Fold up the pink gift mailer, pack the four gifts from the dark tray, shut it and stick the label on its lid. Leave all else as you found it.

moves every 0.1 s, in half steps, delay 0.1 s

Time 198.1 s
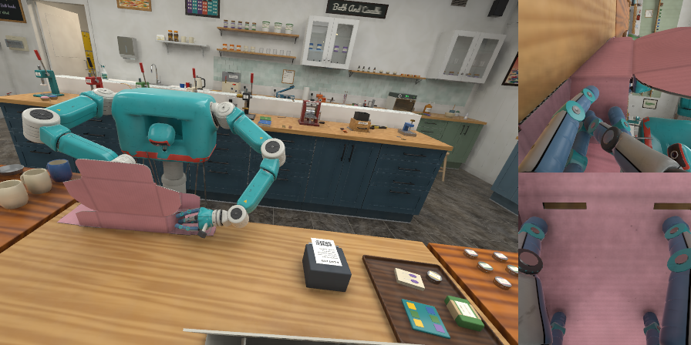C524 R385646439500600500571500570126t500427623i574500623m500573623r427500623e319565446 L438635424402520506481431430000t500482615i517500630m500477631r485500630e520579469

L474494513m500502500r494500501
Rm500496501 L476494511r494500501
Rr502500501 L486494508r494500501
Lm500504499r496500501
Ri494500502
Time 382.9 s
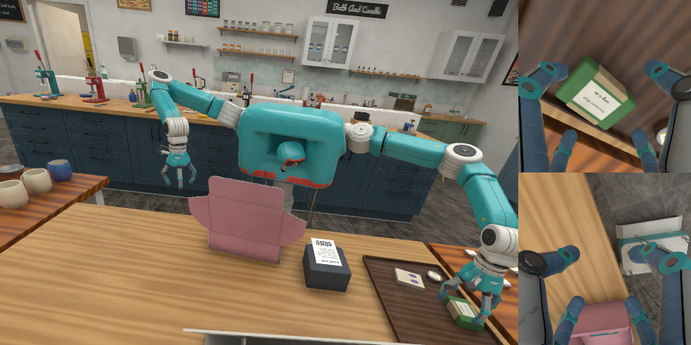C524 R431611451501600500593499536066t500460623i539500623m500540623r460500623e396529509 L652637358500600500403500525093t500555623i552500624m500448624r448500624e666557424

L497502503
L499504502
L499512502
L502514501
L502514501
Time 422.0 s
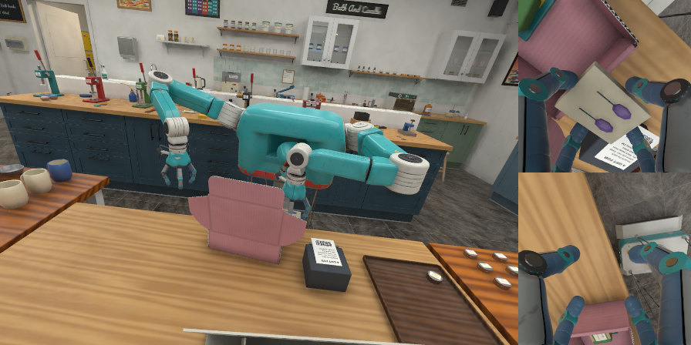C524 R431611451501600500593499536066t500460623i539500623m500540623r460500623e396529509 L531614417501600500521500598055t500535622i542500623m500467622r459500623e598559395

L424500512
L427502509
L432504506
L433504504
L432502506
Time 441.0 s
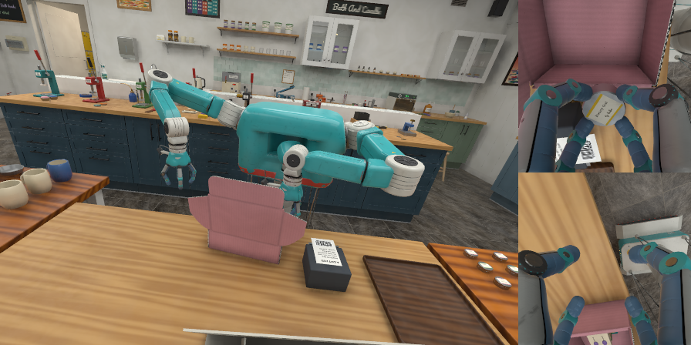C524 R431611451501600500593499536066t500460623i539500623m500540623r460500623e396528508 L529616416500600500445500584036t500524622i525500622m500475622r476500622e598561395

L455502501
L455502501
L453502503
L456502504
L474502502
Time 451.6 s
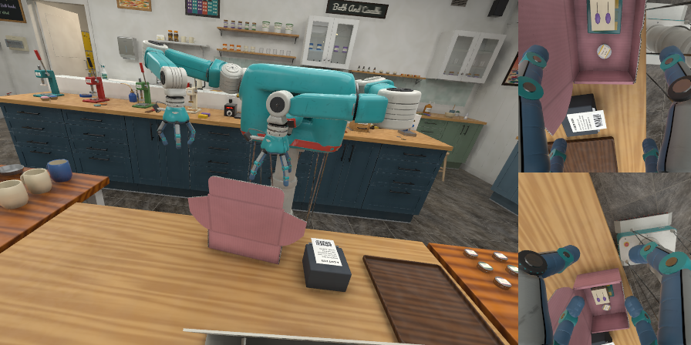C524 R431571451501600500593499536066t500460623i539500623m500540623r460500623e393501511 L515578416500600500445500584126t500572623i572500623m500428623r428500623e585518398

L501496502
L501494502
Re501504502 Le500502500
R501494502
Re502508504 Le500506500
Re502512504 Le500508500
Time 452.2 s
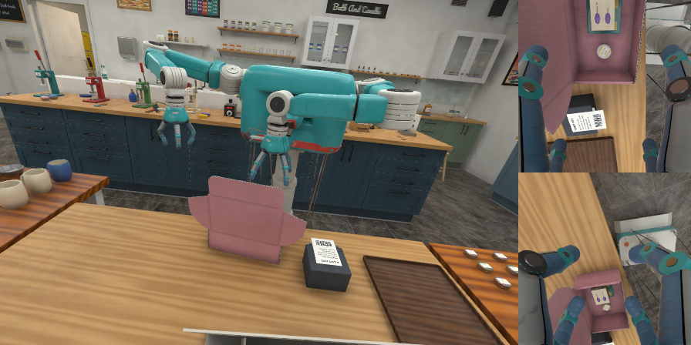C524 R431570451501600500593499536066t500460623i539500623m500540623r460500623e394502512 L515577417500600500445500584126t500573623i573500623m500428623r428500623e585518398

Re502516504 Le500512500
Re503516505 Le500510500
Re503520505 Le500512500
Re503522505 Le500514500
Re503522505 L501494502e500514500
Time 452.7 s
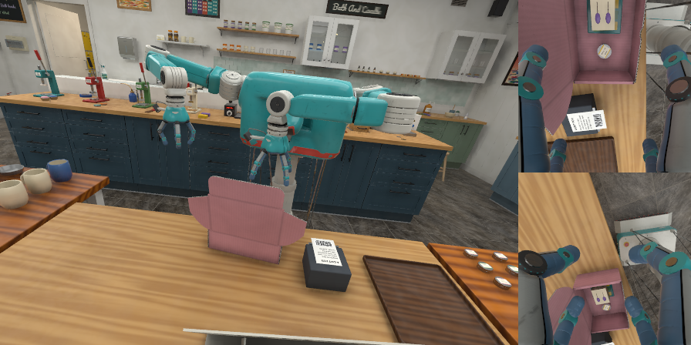C524 R431570451501600500593499536066t500460623i539500623m500540623r460500623e394507513 L515577417500600500445500584126t500573623i573500623m500428623r428500623e585522398

Re503526505 Le500516500
Re502530504 Le498518501
Re502530504 Le498518501
Re504528503 Le498516501
Re504530503 Le498518501
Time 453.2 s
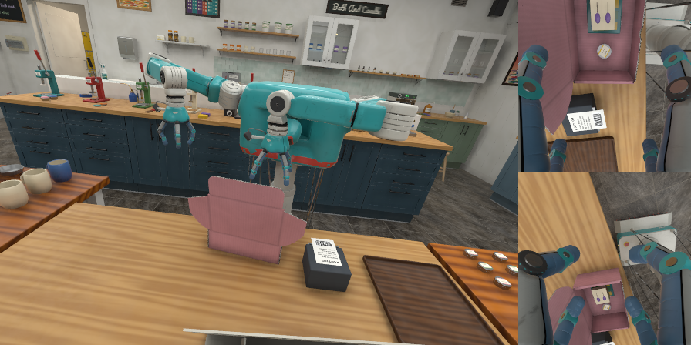C524 R431570451501600500593499536066t500460623i539500623m500540623r460500623e395515514 L515577417500600500445500584126t500573623i573500623m500428623r428500623e585526398

Re503534501 Le498518501
Re502534499 Le496518502
Re502532499 Le496518502
Re501532497 Le496518502
Re501532497 Le496516502
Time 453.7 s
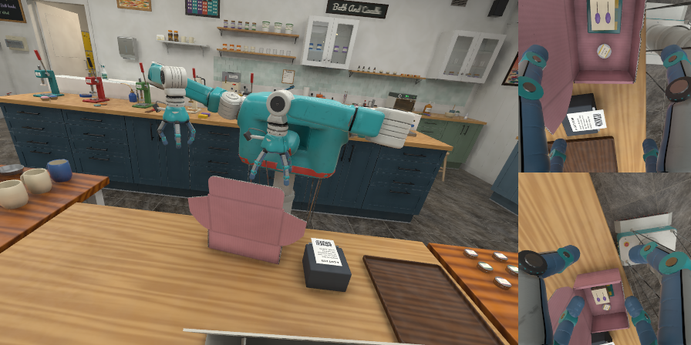C524 R431570451501600500593499536066t500460623i539500623m500540623r460500623e396524514 L515577417500600500445500584126t500573623i573500623m500428623r428500623e585532399

Re502532495 Le497516504
Re502534495 Le497520504
Re501536493 Le497520504
Re500536491 Le496520504
Re500536491 Le496520504
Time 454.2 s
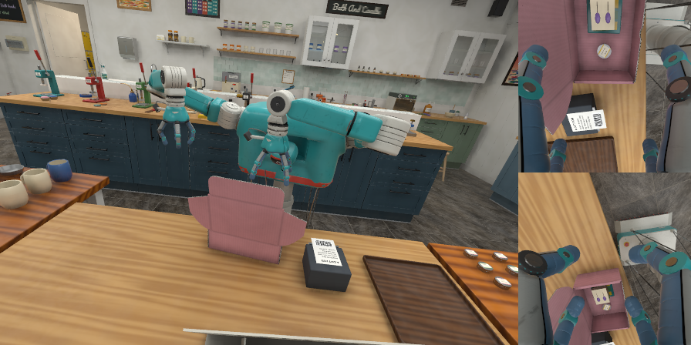C524 R431570451501600500593499536066t500460623i539500623m500540623r460500623e396533513 L516577417500600500445500584126t500573623i573500623m500428623r428500623e585537399

Re502534490 Le496518504
Re500528491 Le496514502
R501498502e500522491 L501498502e496512502
Re499516494 Le496510502
Re500514496 Le496510502
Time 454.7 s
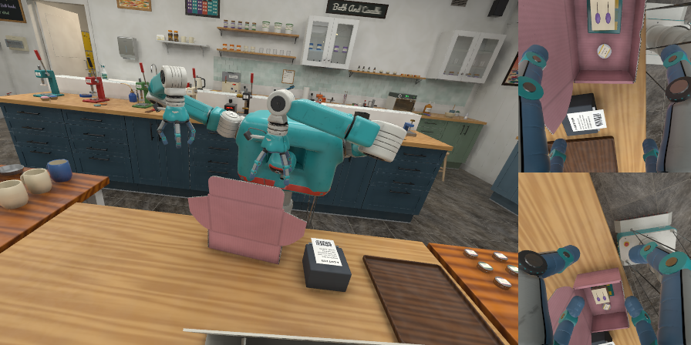C524 R431570451501600500593499536066t500460623i539500623m500540623r460500623e396540510 L516577417500600500445500584126t500573623i573500623m500428623r428500623e584541400

hold
Re501508497 Le498504501
R501498502
hold
hold
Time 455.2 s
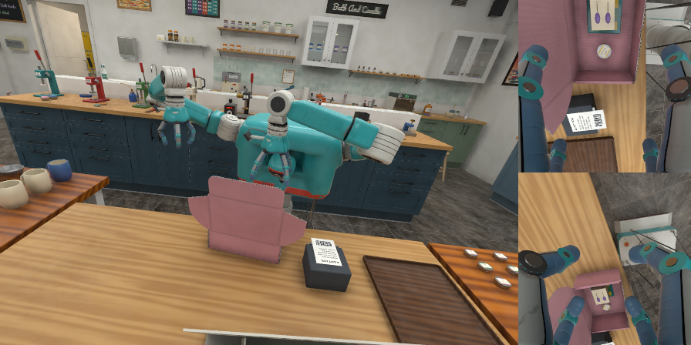C524 R431570451501600500593499536066t500460623i539500623m500540623r460500623e396542510 L516577417500600500446500584126t500573623i573500623m500428623r428500623e584541400

hold
E501496
E502476
E505445
E507414
E509396
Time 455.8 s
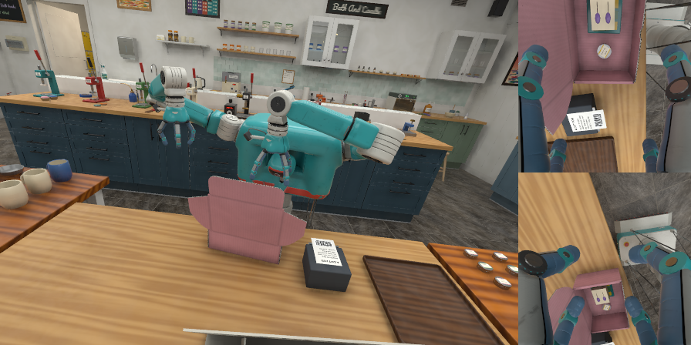C524 R431570451501600500593499536066t500460623i539500623m500540623r460500623e396541510 L516577417500600500445500584126t500573623i573500623m500428623r428500623e584542400

E509396
E507417
E504450
hold
hold
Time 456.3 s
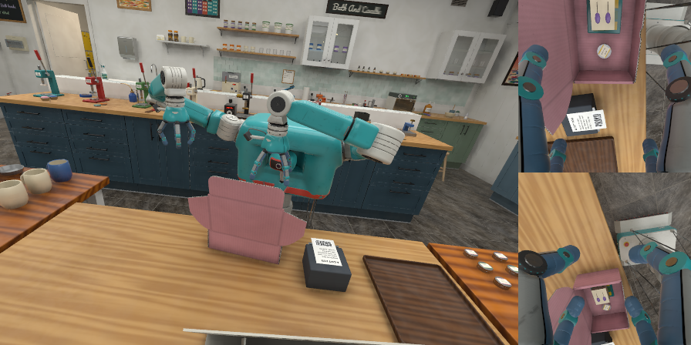C524 R431570451501600500593499536066t500460623i539500623m500540623r460500623e396542510 L516577417500600500445500584126t500573623i573500623m500428623r428500623e584542400

hold
hold
hold
hold
R508500488500486500500m500499500r501500500 L513498494500484500500t500496500i496500500m500504500r504500500e515486500
R515504474500472500500t500501500i498500500m500498500r502500500 L524500489500470500500t500494502i491500503m500509503r509500503e533476501
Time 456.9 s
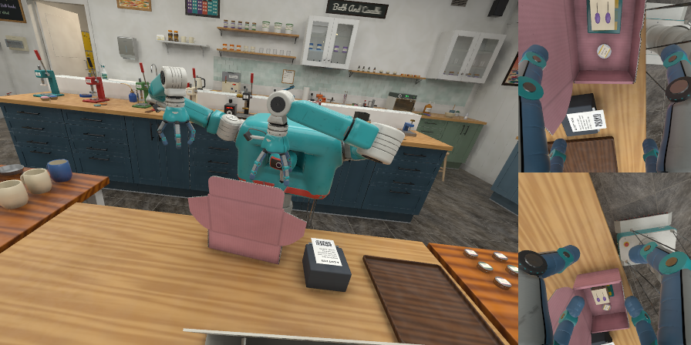C524 R431571450501600500592499540066t500460623i539500623m500540623r460500623e396542508 L516577416500600500442500581126t500572623i572500623m500429623r429500623e585540400

R516506467500466500500i499500500m500499500r501500500 L531500486500466500500t500497500i498500500m500503500r502500500e537480499
R516506467500466500500i499500500m500499500r501500500 L530498484500466500500t500493499i493500499m500507499r507500499
R517506469498466501500 L528496485500466500500t500493500i499500500m500501500r501500500
R517508469498466501500t500501500i498500500m500498500r502500500 L530500484500466500500t500491502i486500503m500514503r514500503
R517508469500466500500i500500499m500499500r501500500 L530500484500466500500t500498499i497500499m500504499r503500499
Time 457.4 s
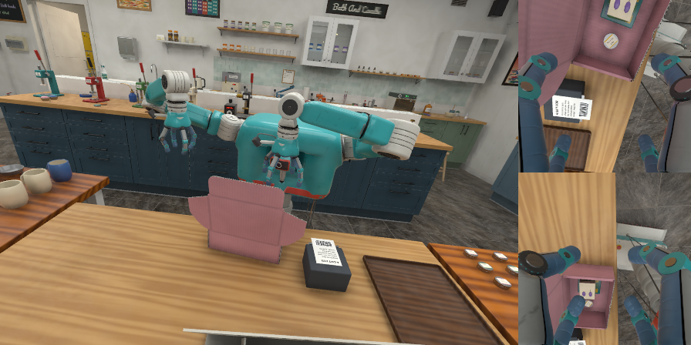C524 R436573441501600500575500567064t500461623i538500623m500539623r461500623e396544496 L524578412500600500419500558111t500561624i563500625m500437625r437500625e595538399

R517508469500466500500i499500500m500499500r502500500 L530500484500466500500t500493499i493500498m500507498r507500498
R517506469500466500500i501500500r500500499 L529500487500466500500t500494498i496500497m500504497r504500497
R517506469498466501500e508504464 L529498487499466498500t500492500i492500499m500509499r508500499
R517506469498466501500e509496470 L530498484499466498500t500493500i489500500m500510500r510500500
R514504468500466500500t500501500i499500500m500499500r501500500e511492471 L531500486500466500500t500493500i492500500m500508500r508500500
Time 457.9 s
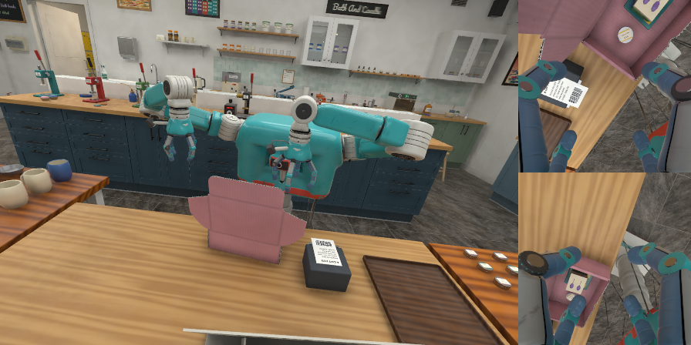C524 R440576432500600500549500587063t500462623i538500623m500538623r462500623e398546486 L532579407500600500404500529088t500551623i551500623m500450623r449500623e603537399

R516504467500466500500r501500501e512498468 L531502486500466500500t500494500i490500500m500505500r510500500
R518504468498466501500e512504464 L531500486500466500500t500494500i492500500m500508500
R518504468498466501500t500501500e512500468 L531498486500466500500t500494500i495500500m500505500
R517506469500466500500i499500500m500499500r501500500e514492472 L528500485500466500500t500493500i495500500m500505500r505500500
R518506468499466498500t500501500 L517506475500466500500i495500500m500505500r505500500
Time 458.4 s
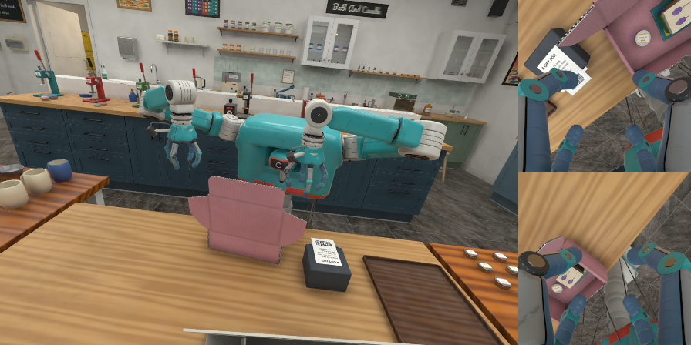C524 R445579422500600501519499598061t500463623i537500623m500537623r463500623e402545477 L540580403500600500400500497069t500542623i541500623m500459623r459500623e612537400

R518506468499466498500m500499500r502500500 L503510463498464501500t500495500i495500500m500505500r505500500
R515510469500468496500t500505499i493500499m500493499r507500499 L498514457500464500500t500495500i495500500m500505500r505500500
R514510472501470493500t500502500i498500500m500498500r502500500 L498514457499466498500t500495500i495500500m500505500r505500500
R514512472502470490500t500505499i494500499m500493499r506500499 L499514459499466498500t500495500i495500500m500505500r505500500
R516512471502470490500t500500501i500500501m500499500r501500500 L500514461500466500500t500494498i491500498m500508498r509500498
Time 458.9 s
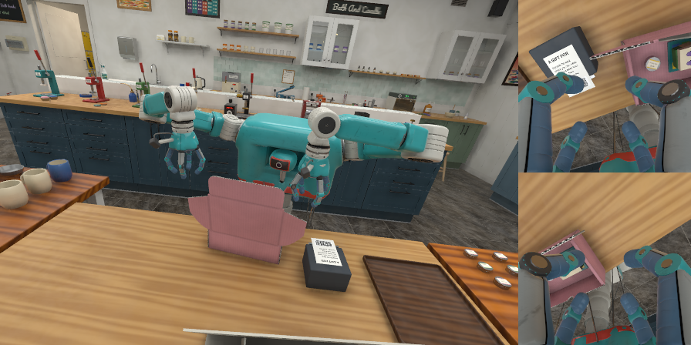C524 R449582414505600502489498599053t500466623i533500623m500533623r467500623e405548469 L541584392501600500406501465055t500534623i534500623m500466623r466500623e612539399

R515512469504470489500m500501500r499500500 L498512470506474504500t500487496i482500494m500518494r519500494
R517512469504470489500t500500501i500500501m500501500r499500500 L493510479512484508500t500499500i501500500m500501500r501500500
R516512471501470488500t500501500r499500500 L490508483515490509500i505500502m500496502r495500502
R514512472501472488500t500502499i498500499r501500500 L491510484517490508500t500506502i509500503r491500503
R514514472502472490500 L492510486517490508500
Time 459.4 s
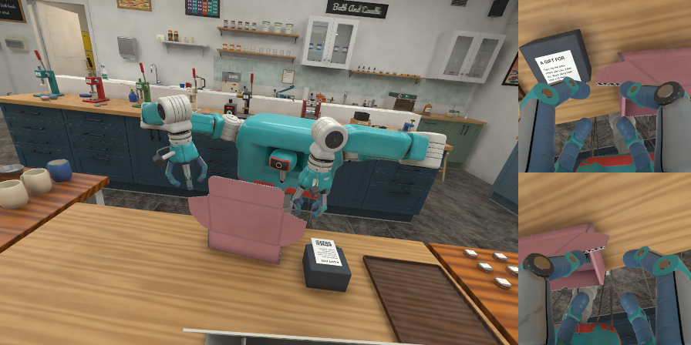C524 R453586405514599508461498592052t500468623i532500623m500532623r468500623e410553460 L539588385494599511414501450047t500531623i530500623m500470623r470500623e611544397

R515516474503472492500t500501500e521504473 L492512486515490509500
R511518484502482495500e512494488 L493516494
R510520498i501500500e502498499 L495520502
R507522506 L495520509500500500500
R507524506 L494520507
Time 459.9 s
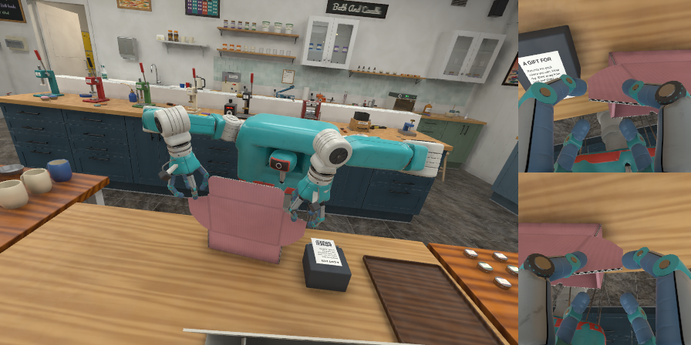C524 R456592402517598512449498586051t500468623i531500623m500532623r469500623e412554457 L537593384490598518416501446049t500531623i532500623m500469623r469500623e611548396

R509526505 L494522507
R509526505 L492522508
R507526506 L494522507
R506524504 L494522507
R505514502 L498512505
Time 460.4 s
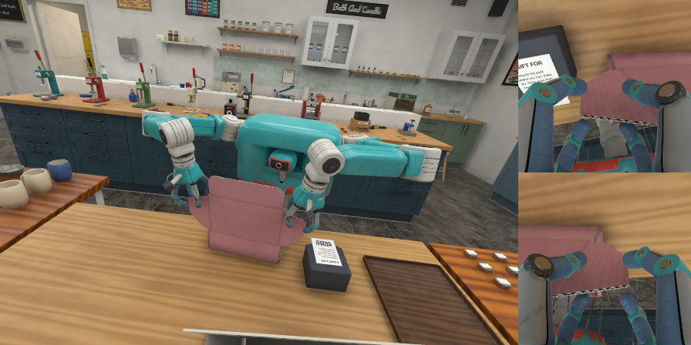C524 R458600402517598512449498586051t500468623i532500623m500532623r469500623e411558457 L535600385490598518416501446049t500531623i532500623m500469623r469500623e610551395

L500502504
hold
hold
Rt500505499i497500500m500497500r504500500 Lt500496500i496500500m500504500r505500500
Rt500505499i496500500m500496500 Lt500495500i495500500m500505500
Rt500505500m500496500r504500500 Li495500500m500505500r505500500
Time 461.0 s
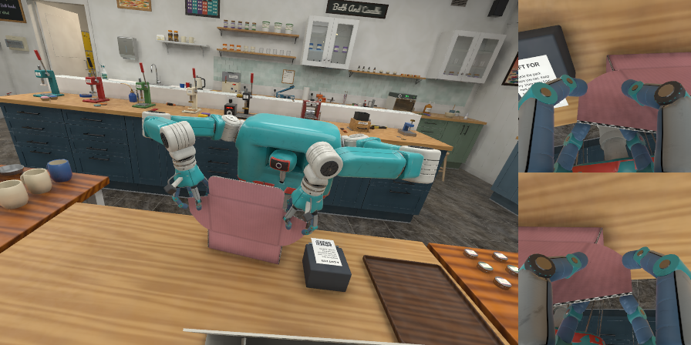C524 R459601402517598512449498586045t500472623i530500623m500531623r471500623e411558457 L535601385490598518416501446044t500529623i529500623m500471623r472500623e610552395

Rt500504500i496500500m500496500r504500500 Lr502500500
Ri496500500m500496500r504500500 Lt500494498i490500497m500510497r510500497
Rm500496500 Lt500498500i497500500m500502500r502500500
Rt500505499i493500498m500493498r507500498 Lt500494498i491500497m500509497r510500497
Rt500500501i499500500m500498500r501500500 Lt500501501i502500501m500498501r498500501
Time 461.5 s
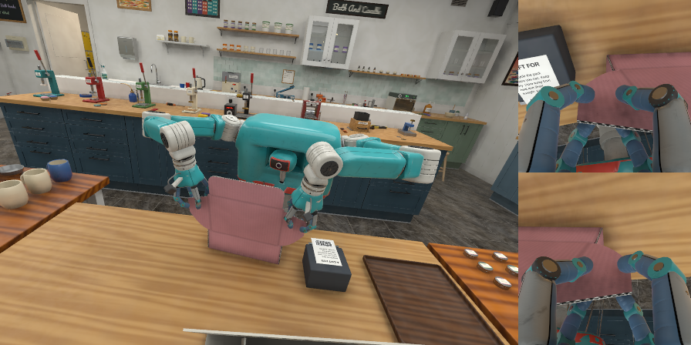C524 R459601402517598512449498586035t500477623i524500622m500525622r476500623e411558457 L535601385490598518416501446032t500523622i522500622m500478622r478500622e610552395

Rt500504499i494500498m500494498r507500498 Lt500496499i494500498m500507498r507500498
Rt500502500i500500501m500500501r501500501 Lt500500502i500500502m500500502r500500502
Rt500504500i498500501m500498501r503500501 Lt500497501i498500501m500502501r502500501
Rt500503501i499500502m500498502r502500502 Lt500497501i498500501m500502501r502500501
Rt500503501i497500501m500497501r504500501 Lt500498499i498500499m500502499r502500499
